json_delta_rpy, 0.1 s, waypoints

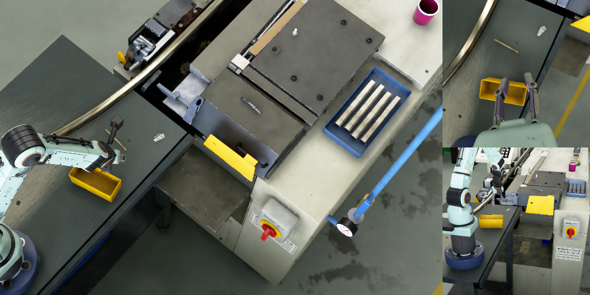R 357 -44 273, 31 15 -94, 59 -81 6, 31. Camera -87 -580 1992, 34 19 -92, 63 -77 8

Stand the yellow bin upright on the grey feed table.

{"arm": {"position": {"x": 21.2, "y": 19.5, "z": 2.0}, "rotation": {"roll": -3.7, "pitch": 4.2, "yaw": 12.3}}}
